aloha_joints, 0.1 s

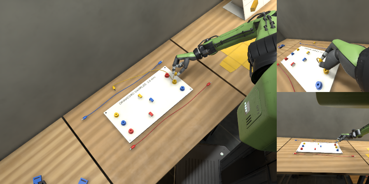R joints -42 58 83 27 110, 319 -417 104, 35 69 -64, 90 -44 1, 3, tips 14 32 124, 17 56 126, 7 45 65, -10 42 58. Torso joints 838. Base. Camera 369 298 1104, 12 -49 -86, -99 -13 -6
[-0.736, 1.012, 1.445, 0.465, 1.912, 0.03, 0.014, 0.032, 0.124, 0.017, 0.056, 0.126, 0.007, 0.045, 0.065, -0.010, 0.042, 0.058, 0.838, 0.000, 0.000, 0.000]

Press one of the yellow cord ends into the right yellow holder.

[-0.706, 0.944, 1.427, 0.422, 1.890, 0.00, 0.015, 0.040, 0.122, 0.018, 0.049, 0.123, 0.007, 0.045, 0.064, -0.010, 0.042, 0.057, 0.838, 0.000, 0.000, 0.000]
